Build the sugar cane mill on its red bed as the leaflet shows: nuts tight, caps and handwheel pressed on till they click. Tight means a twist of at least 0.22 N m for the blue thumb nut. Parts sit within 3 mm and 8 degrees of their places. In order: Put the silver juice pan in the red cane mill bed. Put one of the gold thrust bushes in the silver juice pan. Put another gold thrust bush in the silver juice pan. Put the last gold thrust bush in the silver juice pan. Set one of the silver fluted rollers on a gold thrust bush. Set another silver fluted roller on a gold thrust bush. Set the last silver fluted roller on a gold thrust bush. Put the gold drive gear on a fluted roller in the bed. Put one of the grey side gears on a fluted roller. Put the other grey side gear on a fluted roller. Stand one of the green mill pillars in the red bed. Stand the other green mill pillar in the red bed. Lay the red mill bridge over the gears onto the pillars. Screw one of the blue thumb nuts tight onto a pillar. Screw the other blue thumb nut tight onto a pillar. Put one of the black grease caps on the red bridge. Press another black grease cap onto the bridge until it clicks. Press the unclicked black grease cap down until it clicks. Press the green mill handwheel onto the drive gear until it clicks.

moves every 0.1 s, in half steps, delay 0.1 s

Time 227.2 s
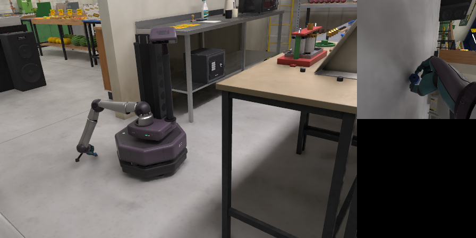C523 R306798779552571547433500574017t515524624i515569625m506544574r490540566l478539560e339682756

Rt501507498i501492498m500500499r500500499l501500499
Rt501516495i502484495m500500497r500500497l501500497
Rt502521494i503480494
Rm500500497r500500497l501500497
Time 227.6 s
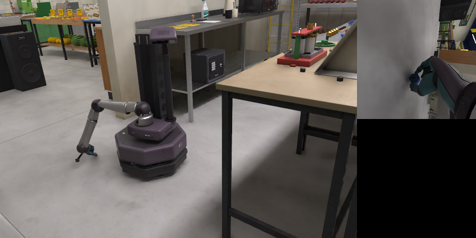C523 R306798779552571547433500574015t515526624i515568625m506544571r490540564l479539557e339682756

R500492500t502521494i503479493m500500497r500500497l501500498
R500482500m500500497l500500498
R500462500m500500497r500500497l500500498
R500440500m500500497l500500498
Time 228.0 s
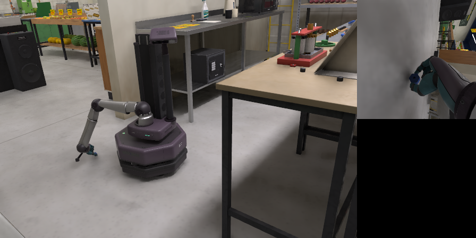C523 R307796779552571547433500574015t515526624i516567625m506544568r490540561l479540555e339680756

R498416500m500500497r500501497l500501498e512428510
R500402500e517418515
R500402502m500500497l500501498e519420513
R500414500m500501498r499501498e520430509
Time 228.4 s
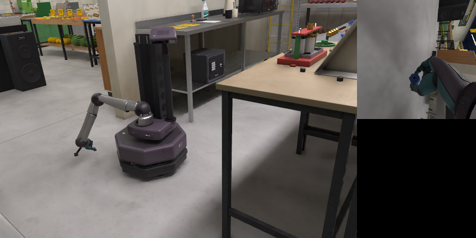C523 R306781779552571547433500574015t515526624i516567625m506544565r490541558l479541553e342667758

R500436500
hold
Rr500502499l500501499
R500496500
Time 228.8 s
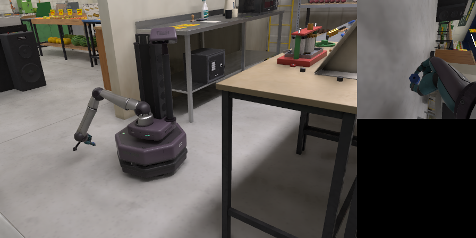C523 R306773779552571547433500574016t515526624i516567625m506545563r490542556l478541551e344661758

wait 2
R500496500
R500492500e500496500
R500486500e500488500
R500478500e498480500
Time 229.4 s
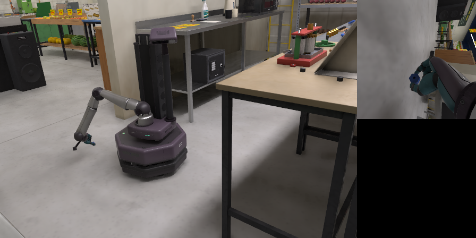C523 R306772779552571547433500574016t515526624i516567625m506545563r490543556l478542551e344660758

R500470500e498472500
R500462500e498464500
R500454500e500456500
R500444500e502448500
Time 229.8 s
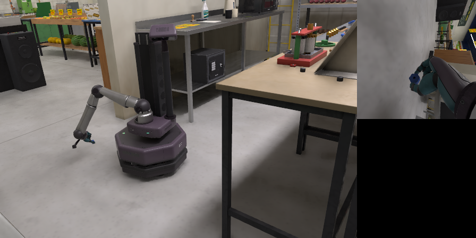C523 R306766779552571547433500574016t515526624i516567625m506545563r490543556l478542551e344654758

R502438500e504442500
R502440500e502444500
R502442500e502444500
R500448500e498450500
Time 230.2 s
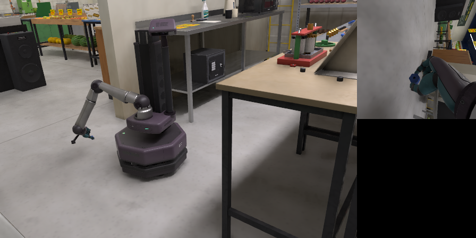C523 R306756779552571547433500574016t515526624i516567625m506545563r490543556l478542551e344644758

R500446500e498450500
R500444500e498446500
R500442500e500444500
R500442500e500446500
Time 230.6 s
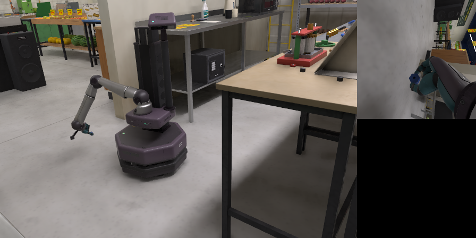C523 R306747779552571547433500574016t515526624i516567625m506545563r490543556l478542551e344635758

R500446500e500448500
R500446500e500448500
R500448500e498450500
R500444500e500446498
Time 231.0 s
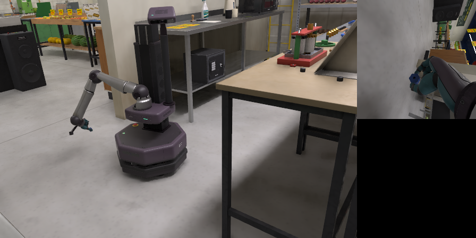C523 R306738779552571547433500574016t515526624i516567625m506545563r490543556l478542551e344626758

R502448500e498450500
R502446500e500448500
R502446500e500450500
R500450500e500452500
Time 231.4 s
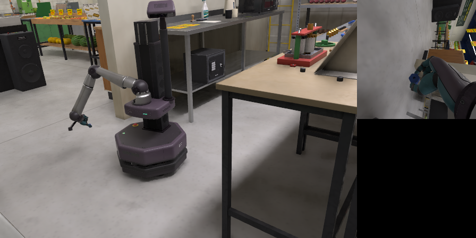C523 R306729779552571547433500574016t515525624i516567625m506545563r490543556l478542551e344617758

R500450500e500454500
R500454500t503521494m500500499e498456500
R500448500e500450500
R500446500e500450500
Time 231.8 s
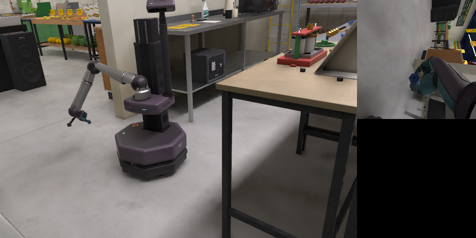C523 R306721779552571547433500574016t516525624i516567625m506545563r490543556l478542551e344609758

R500450500e500452500
R502452500e500454500
R502454500e498456500
R502448500e498450498
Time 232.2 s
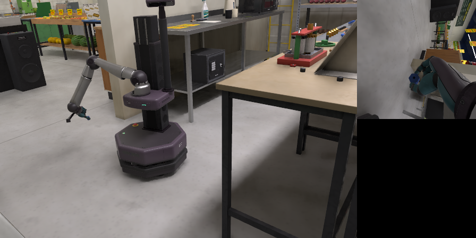C523 R306713779552571547433500574016t516525624i516567625m506545562r490543556l478542551e344601758

R500444500e498446500
R500442500e500444500
R500446500e500448500
R502446500e500450500
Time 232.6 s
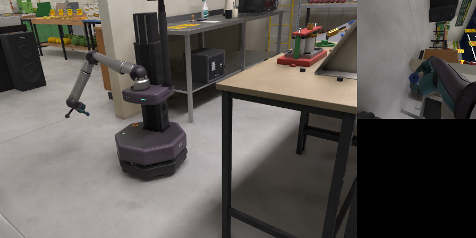C523 R306704779552571547433500574016t516525624i516567625m506545562r490543556l478542551e344592758

R502450500e500452500
R502448500e500450500
R500448500e498452500
R500446500e498448500
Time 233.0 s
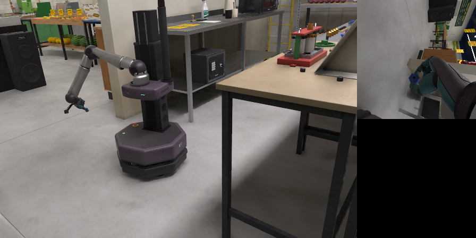C523 R306695779552571547433500574016t516525624i516567625m506545562r490543556l478542551e344583758

R500442500e498446500
R502442500e500444500
R502444500e500446500
R502446500e500448500
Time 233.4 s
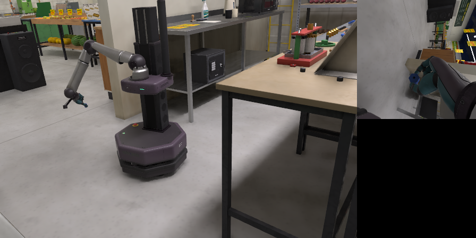C523 R306686779552571547433500574016t516525624i516567625m506545562r490543556l478542551e344574758

R500446500e500448498
R500450500e498452498
R500454500e498456500
R502460500e496462500
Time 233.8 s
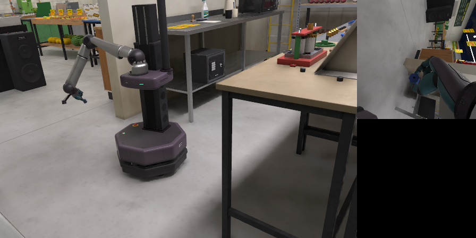C523 R306678779552571547433500574016t516525624i516567625m506545562r490543556l478542551e344566758

R502468500e496468500
R502476500e498476500
hold
R502492500
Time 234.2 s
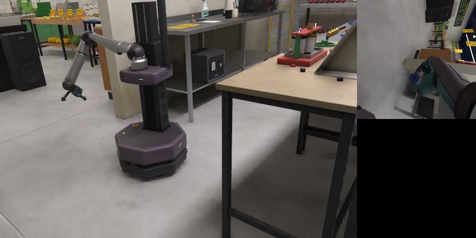C523 R306673779552571547433500574016t516525624i516567625m506545562r490543556l478542551e343561758

hold
hold
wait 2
R500496500
R500490500e500494500
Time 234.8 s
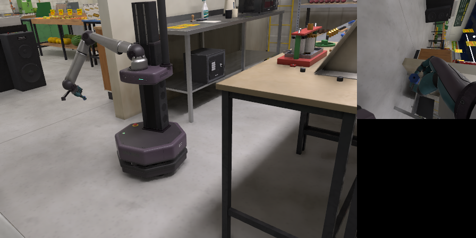C523 R306673779552571547433500574016t516525624i516567625m506545562r490543556l478542551e344561758

R500482500e500486500
R502472500e498476500
R502464500e498466500
R502456500e498456500
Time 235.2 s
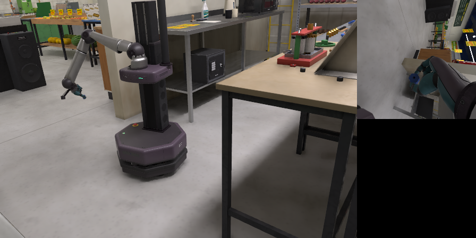C523 R306669779552571547433500574016t516525624i516567625m506545562r490543556l478542551e344557758

R500446500e500450500
R500438500e502442500
R502432500t501521494i503480494e504438500
R502440500e502444500
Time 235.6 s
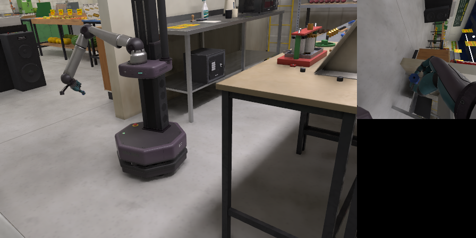C523 R306660779552571547433500574016t516525624i516567625m506545562r490543556l478542551e344548758

R502446500e500448500
R502446498e500448500
R500446500e498448498
R502442500e500444498
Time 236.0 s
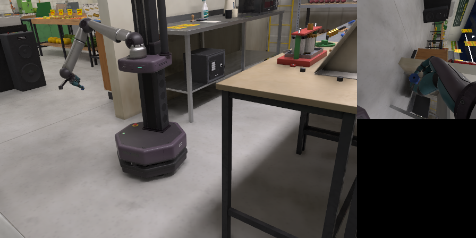C523 R306650779552571547433500574015t515526624i516568625m506545562r490543556l478542551e344538758

R500444500e500448500
R502446500e500450500
R502448500e500452500
R502452500e498454500
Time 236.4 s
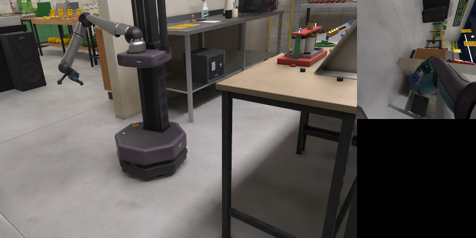C523 R306641779552571547433500574015t515526624i516568625m506545562r490543556l478542551e344530758

R502450500e498452500
R500446500e498448500
R500440500e500444500
R502442500e500446500
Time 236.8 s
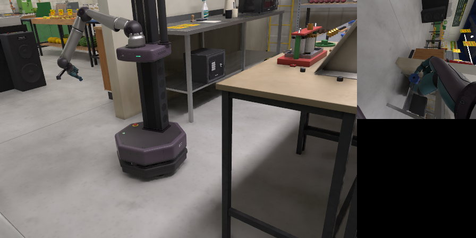C523 R306633779552571547433500574015t515526624i516568625m506545562r490543556l478542551e344521758

R502446500e500448500
R502448500e500450500
R502448500e500452500
R502452500t503521494e498454500
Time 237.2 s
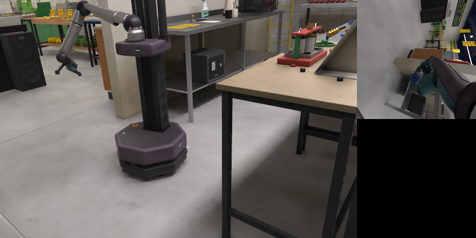C523 R306624779552571547433500574015t515526624i516568625m506545562r490543556l478542551e344512758

R502450500e498452500
R502444500e498446500
R502442500e500444500
R502442500e500446500
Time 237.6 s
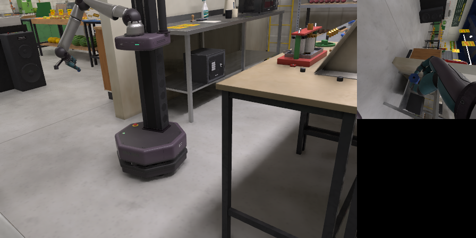C523 R306615779552571547433500574015t516526624i516568625m506545562r490543556l478542551e344503758

R502446500e500448500
R502448500e498450500
R502444500e498448500
R502442500e498446500
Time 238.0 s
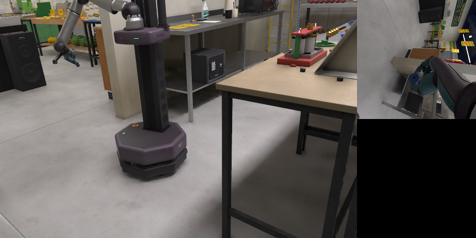C523 R306606779552571547433500574015t516526624i516568625m506545562r490543556l478542551e344494758

R502440500e500444500
R502444500e500446498
R502448498e500452498
R502454498e498456498
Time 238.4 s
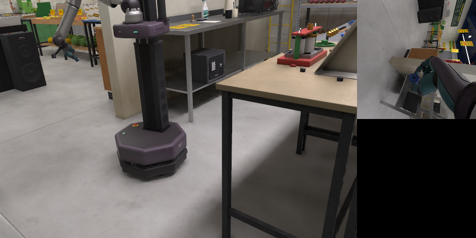C523 R306597779552571547433500574015t516526624i516568625m506545562r490543556l478542551e344485758

R502460500e496462500
R502468500e496468500
R502478500e496480500
R502488500
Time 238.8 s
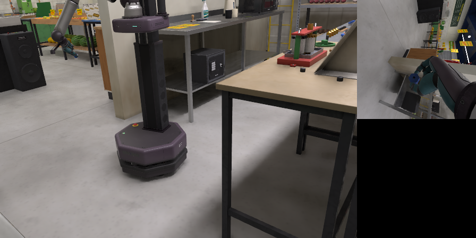C523 R306591779552571547433500574015t516526624i516568625m506545562r490543556l478542551e344479758

hold
hold
hold
R503488484498494504500
R503478466494488506500
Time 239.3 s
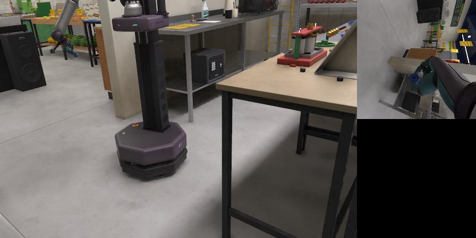C523 R306590779552571547432500574015t516526624i516568625m506545562r490543556l478542551e344478758

R505462440490480512500
R505452420483472515500e524430491
R506444406479466517500e532420491
R508440400477464517500e538420494
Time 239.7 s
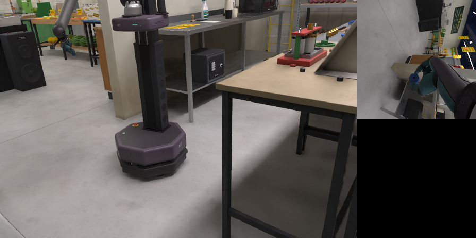C523 R306584767539578548422500563015t516526624i516568625m506545562r490543556l478542551e347467756

R508438398477462515500e542422492
R508438396475462515500e544426494
R508438398473462513500e546430496
R506438398474464511500e548434500
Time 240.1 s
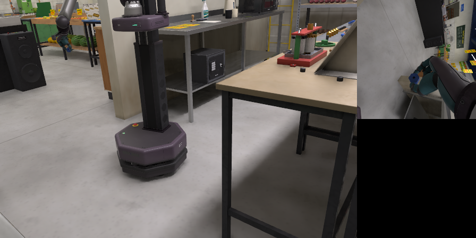C523 R306574749521588543410500544015t516526624i516568625m506545562r490543556l478542551e354454755

R506438400474464509500e548440502
R506440398472462509500
R506440400472462509500
R506440400472462507500
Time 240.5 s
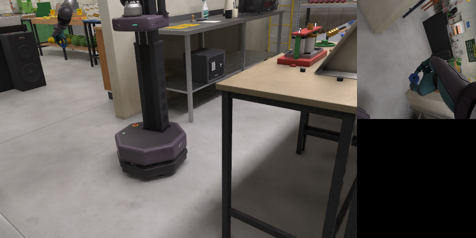C523 R306564732508594532403500524015t516526624i516568625m506545562r490543556l478542551e362445755

R504440400472462505500e548458508
R504440400470462503500e546464512
R504440402470462501500e541470516
R502440402470462499500e537474514
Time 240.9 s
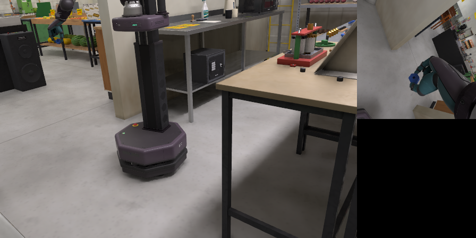C523 R307555714500599517400500502015t516526624i516568625m506545562r490543556l478542551e370438756

R502440402470462497500e532480511
R500442402470464497500e523488513
R500446410474466497500e513494515
R501454424476472497500t504521494e505502518
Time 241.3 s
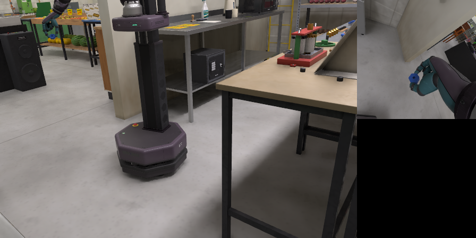C523 R307545697500600501402500480015t516526624i516568625m506545562r490543556l478542551e374435758

R500464442482478495500
R500474460486484495500
R501486478
hold
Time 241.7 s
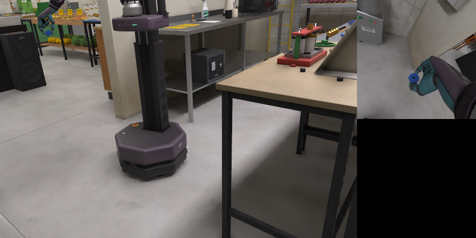C523 R306540688503600492405500469015t518526624i516568625m506545562r490543556l478542551e374437761

R502498498t501521494
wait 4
R504500500
hold
R504500502t500521494
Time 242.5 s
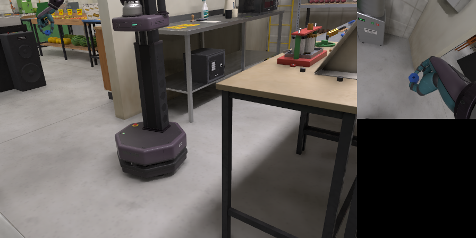C523 R307540688503600492405500469015t518526624i516568625m506545562r490543556l478542551e374437761

hold
hold
B501502502
B503506507
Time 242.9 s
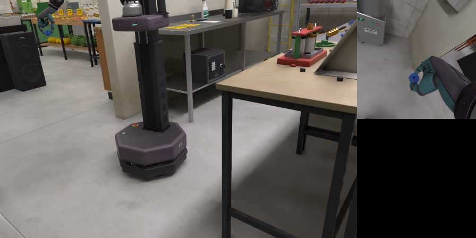C523 R307540688503600492405500469015t516526624i516568625m506545562r490543556l478542551e374437761

B506513514
B509520522
B512528530
B515534538
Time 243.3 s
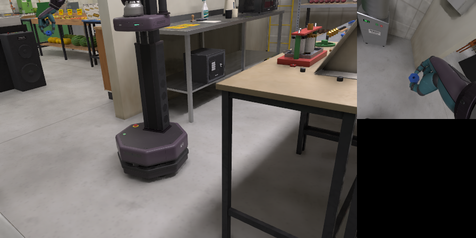C523 R314540678504600492406500465015t516526624i516568625m506545562r490543556l478542551e379436751

B517541545
B519546551
B521552557
B523556563
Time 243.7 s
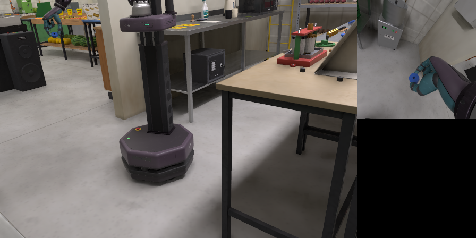C523 R336540649505600492412500453015t516526624i516568625m506545562r490543556l478542551e392436729

B525561567
B526564571
B527568574
B527570577
